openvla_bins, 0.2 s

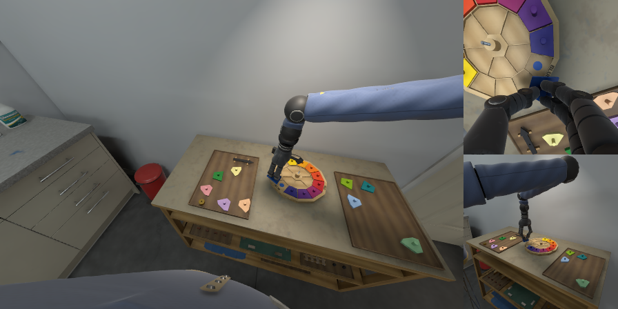R 224 97 778, -1 71 71, -62 55 -56, 0, tips 0 -13 176, 15 9 178, -15 9 178. Base. Camera 708, 0 -71 -70

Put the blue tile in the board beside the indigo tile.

149 140 126 128 140 140 0 128 128 128 128 128 128 128 128 128 128 128 128
